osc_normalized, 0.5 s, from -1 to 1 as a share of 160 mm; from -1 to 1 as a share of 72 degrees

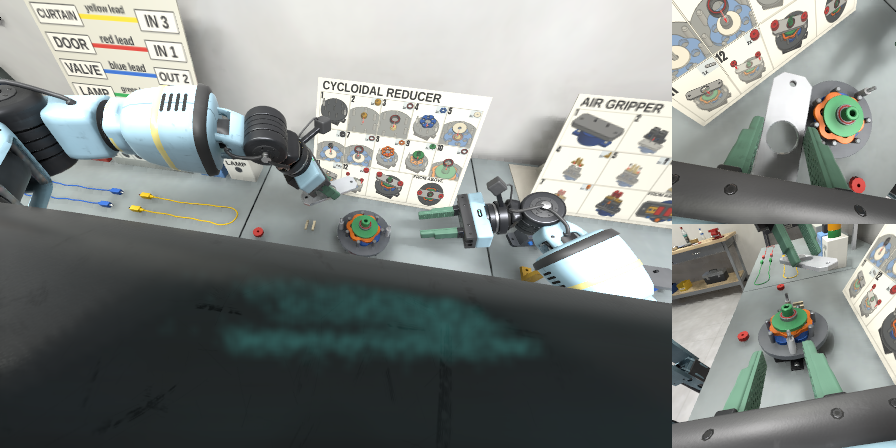R 400 -139 968, -5 94 -34, 100 6 0, 40. L 451 90 996, 30 -44 -85, -82 -57 0, 43. Base. Camera 78 12 1429, 53 9 -84, 17 -99 0

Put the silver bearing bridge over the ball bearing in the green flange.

[0.000, 0.000, 0.000, 0.000, 0.000, 0.000, 0.28, -0.157, -0.342, -0.011, 0.003, -0.001, -0.271, 0.40, 0.000, 0.000, 0.000]
